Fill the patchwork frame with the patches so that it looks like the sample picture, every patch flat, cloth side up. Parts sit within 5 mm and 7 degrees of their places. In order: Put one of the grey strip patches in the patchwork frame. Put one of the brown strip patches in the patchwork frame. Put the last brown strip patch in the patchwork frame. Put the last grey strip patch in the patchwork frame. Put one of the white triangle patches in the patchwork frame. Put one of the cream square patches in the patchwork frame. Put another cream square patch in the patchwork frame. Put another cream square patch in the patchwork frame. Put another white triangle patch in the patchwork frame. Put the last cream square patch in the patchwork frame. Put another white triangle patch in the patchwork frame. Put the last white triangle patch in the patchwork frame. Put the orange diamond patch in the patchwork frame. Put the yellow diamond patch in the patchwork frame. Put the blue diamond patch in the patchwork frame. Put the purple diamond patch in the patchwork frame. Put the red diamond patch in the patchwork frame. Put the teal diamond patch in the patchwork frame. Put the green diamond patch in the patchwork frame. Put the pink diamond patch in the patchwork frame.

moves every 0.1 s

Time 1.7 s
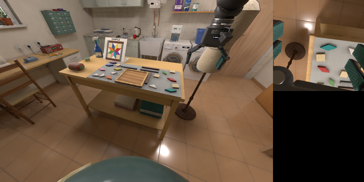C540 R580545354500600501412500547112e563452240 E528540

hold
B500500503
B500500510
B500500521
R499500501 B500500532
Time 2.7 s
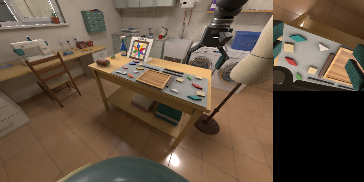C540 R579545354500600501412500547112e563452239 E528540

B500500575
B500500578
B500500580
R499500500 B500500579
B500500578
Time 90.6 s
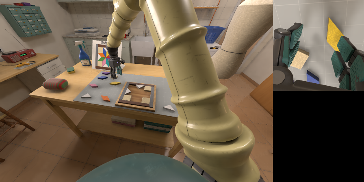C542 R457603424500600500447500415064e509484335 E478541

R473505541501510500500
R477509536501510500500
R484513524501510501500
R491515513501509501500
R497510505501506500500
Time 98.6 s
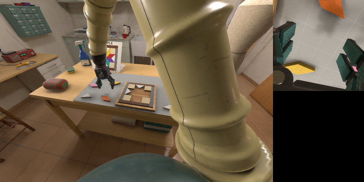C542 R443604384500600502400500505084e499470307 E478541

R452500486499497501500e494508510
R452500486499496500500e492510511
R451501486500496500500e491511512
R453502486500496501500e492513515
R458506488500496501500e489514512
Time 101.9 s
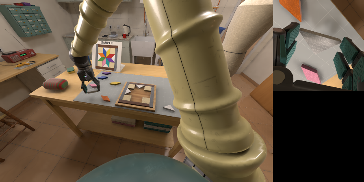C542 R427602373498600501405499468073e507474320 E478541

R555498500500485499500
R555499500500485499500e548490508
R554500500499485499500
R554500501499485499500
R555500500500485499500
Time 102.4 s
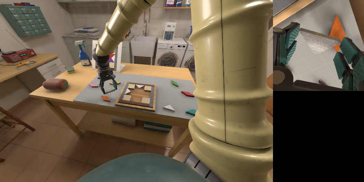C542 R457602374499600500418499443073e534468324 E478541

R555499500500484499500
R555499500500484499500e553498502
R555500501500485499500e554500501
R555500501500485499500e553502499
R554500500500485499500e554504496
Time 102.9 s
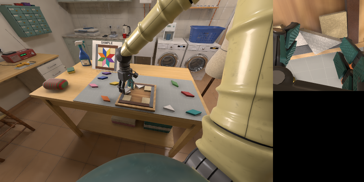C542 R487602374499600500439500421073e564468325 E478541

R554500500500485499500e554506494
R555499501500485499500e555508492
R555500501500485499500e555510491
R551503501500485499500e551512491
R545505501500485499500e545514493
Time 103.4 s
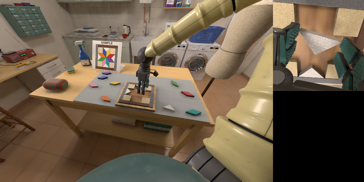C542 R516603374498600500464500407073e595473321 E478541

R532510500500486498500e531513499
R519513501500487498500
R508510501500491499500
R503504500
hold
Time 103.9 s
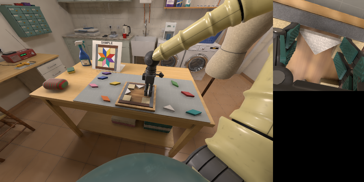C542 R524607374500600500480500402073e605479321 E478541

R500500500
hold
hold
hold
R499502500500499500500
R499504500
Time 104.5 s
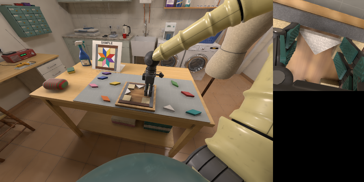C542 R524608375500600500480500402073e605479322 E478541

R500505500500499500500
R500504500
R500504500
R500505500
R501505499
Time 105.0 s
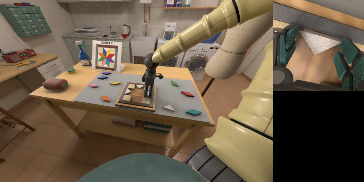C542 R524610375500600500481500402073e604479323 E478541

R501505499
hold
R500501500
hold
hold
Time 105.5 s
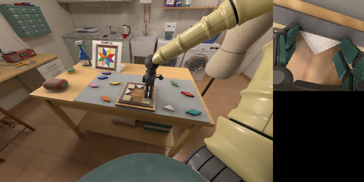C542 R524612375500600500481500402073e604480324 E478541

R499500500500500500514
R499500500500500500507
hold
hold
hold
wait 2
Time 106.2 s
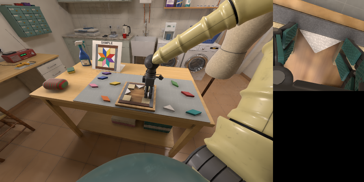C542 R524612375500600500481500402080e604480324 E478541

R501491498
R504482496500501500467
R513481488500503500500e518496478
R521487480500504499500e523497473
R519494482500504500500e518498478
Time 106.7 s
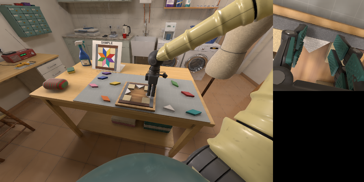C542 R529605370500600500478500403047e611478315 E478541

R513498488e516502488
R509500491499501499500e529518500
R509500491499501499500e545537507
R510501491500501500500e553551511
R510500492500502500500e551555511
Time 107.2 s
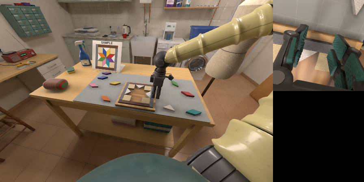C542 R535605365500600500475500403047e630492314 E478541

R509500492e541550508
R510500490500501499500e537550506
R512500487500502499500e539558504
R514500487500502500500e538564503
R515501487500502500500e533563500
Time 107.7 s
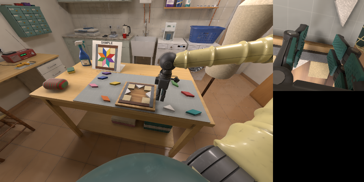C542 R542605358499600501471500404047e653524317 E478541

R515501486500503499500e528561499
R516502484500503499500e524566498
R518504482500503499500e522571496
R518508483499504499500e517567495
R513512487499505499500e510552496
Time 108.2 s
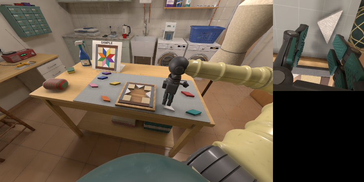C542 R552607350499600501465501406047e666562315 E478541

R506512492500504499500
R502507496500502499500
hold
hold
R500507500
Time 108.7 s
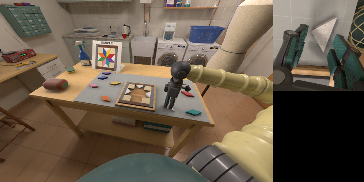C542 R554610348500600501461501408047e668570314 E478541

R500514500499500500500
R500513500
R499508500
hold
hold
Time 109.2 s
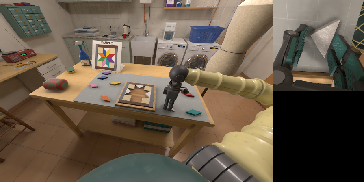C542 R554615348500600500461500408047e668573314 E478541

R500500500500501500486
R500500500
hold
hold
hold
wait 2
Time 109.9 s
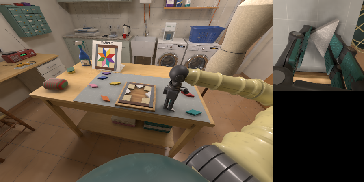C542 R554615348500600500460500408036e668573314 E478541

R499490499
R497480499500499500500e498490504
R487473502500498500500e492474513
R475472505500496500500e482454523
R462478508500495500500
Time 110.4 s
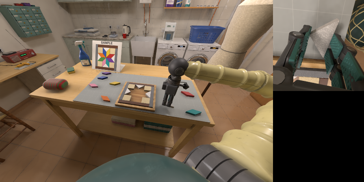C542 R549605349500600500463500407036e664561319 E478541

R455489509500495500500
R452495510500495501500
R450498512500495501500
R448500512500495501500
R446500512500495502500e448461532
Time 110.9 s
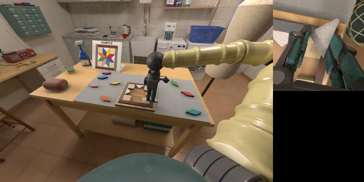C542 R523602355501600500473500404036e640528338 E478541

R447500512501495502500e449471530
R452502512501495502500e450473524
R462506509500495501500e459477517
R474510506500496501500
R486510503501497501500
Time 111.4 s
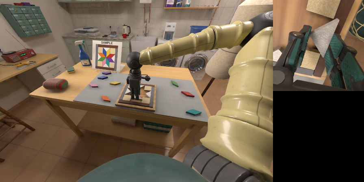C542 R500604360500600500482500402036e615514350 E478541

R495505502
R499501501
hold
hold
hold
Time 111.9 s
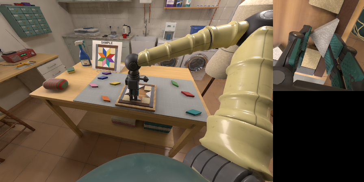C542 R498606360500600501483501401036e613514351 E478541

R501502500499500500500
R501505500
R500506500499499500500
R500505499
R500505499500500500500
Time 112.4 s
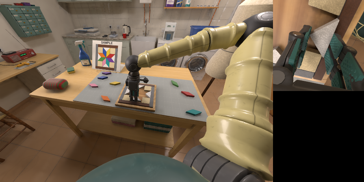C542 R498608360500600499484499401036e613515352 E478541

R500505499
R499505499
R499505499
hold
hold
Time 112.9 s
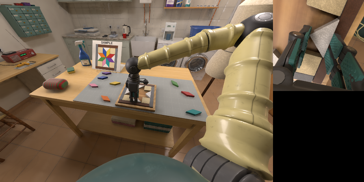C542 R498611360500600499484499401036e612515352 E478541

hold
R500500500500500500514
R500500500500500500507
hold
hold
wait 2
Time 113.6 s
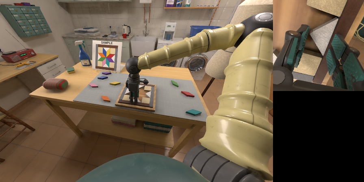C542 R498611360500600499484499401044e613515352 E478541

R497490500500501500500
R492481500500503500504
R479482502500506500500e482488503
R466489504500508500500e466486510
R456496506500508500500e454484514
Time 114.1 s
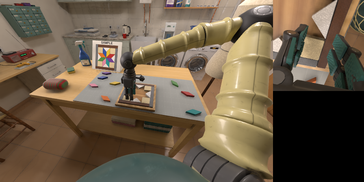C542 R490604361499600499476499403048e604510354 E478541

R451499506500508500500e447485514
R450500506501508500500e446488513
R450500506501509500500e447490511
R450500507501509501500e448491508
R450501506500509501500e450494507
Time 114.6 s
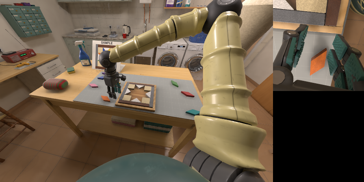C542 R466604364500600500462500408048e575503360 E478541

R455504505500508501500e454498506
R462507505501508500500e460500505
R474512504501509500500
R486514502501508501500
R495510501501505501500
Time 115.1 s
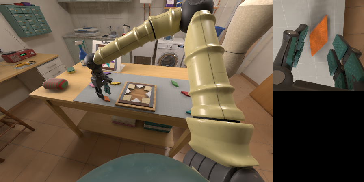C542 R446609366500600500447501416048e556503362 E478541

hold
hold
hold
R500507500
R501514500499500500500
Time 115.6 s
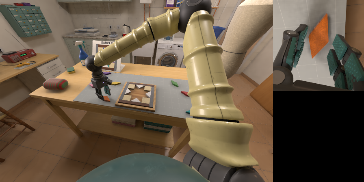C542 R445611367500600501445501416048e554503362 E478541

R500514500
R500509500
hold
hold
R500500500500500501485
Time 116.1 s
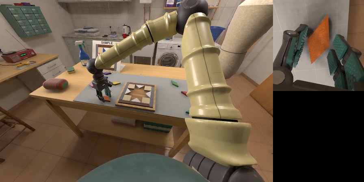C542 R445615366500600500445500416048e553505363 E478541

hold
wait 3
R500500500500500500495
hold
hold
R500491499e503498499
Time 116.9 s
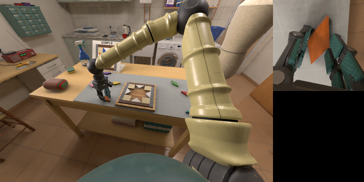C542 R445615366499600500445499416037e554505363 E478541

R502481500e507495496
R510474503e516493494
R520473507e526493493
R533480512e537497494
R543489516e545502494
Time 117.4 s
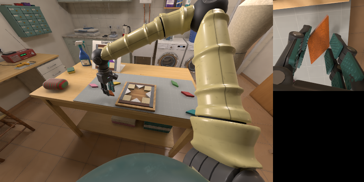C542 R456603371499600500445499416037e566502361 E478541

R548496518e548506495
R549499518e548508494
R548500517501500499500e547510492
R549501517e546511491
R546500517e542512491
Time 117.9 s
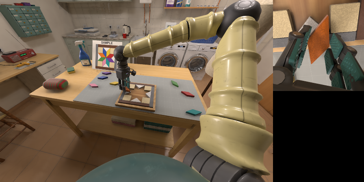C542 R483602380498600501445500416036e593507357 E478541

R540502515
R528508510500499499500
R517510506
R508508504
R503504502
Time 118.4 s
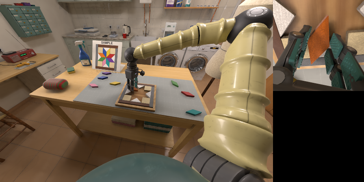C542 R495606385499600501446500416036e605512354 E478541

R501501500
hold
hold
hold
R500502500
R500504499500500501500
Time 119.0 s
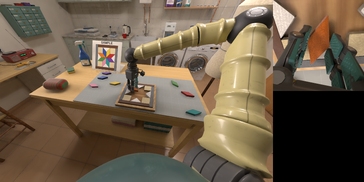C542 R495607385499600501446500416036e605512354 E478541

R500505499
R500504500
R498504500
R497504500
R498505501e497505504
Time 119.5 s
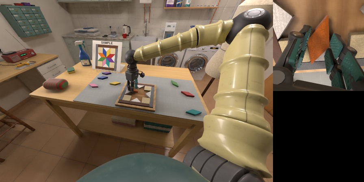C542 R494609385498600501446500416036e605513355 E478541

R499505501
R499503500
hold
hold
hold
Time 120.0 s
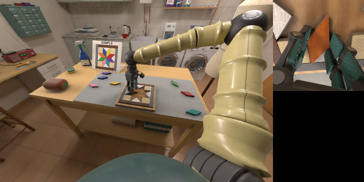C542 R494610385498600501446500416036e605514356 E478541

R500500500499500500514
R500500500500500500506
hold
hold
hold
hold
